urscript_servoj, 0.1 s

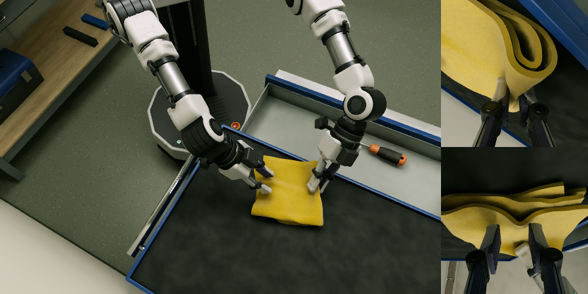R joints 102 -15 31 42 -49 -69, 799 38 1009, 30 55 -78, -88 47 0, 30. L joints 97 1 23 38 -55 -26, 842 153 996, 37 -50 -78, 23 87 -44, 9. Torso joints 700. Camera 1087 -117 1766, -47 9 -88, 28 96 -5
servoj([1.7834, -0.2540, 0.5460, 0.7290, -0.8557, -1.2078]) # right
rq_move(176) # right
servoj([1.6993, 0.0183, 0.4094, 0.6563, -0.9635, -0.4531]) # left
rq_move(231) # left
set_torso([0.700])

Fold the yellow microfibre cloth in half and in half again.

servoj([1.7846, -0.2538, 0.5469, 0.7302, -0.8539, -1.2100]) # right
rq_move(184) # right
servoj([1.6983, 0.0189, 0.4079, 0.6579, -0.9649, -0.4529]) # left
rq_move(239) # left
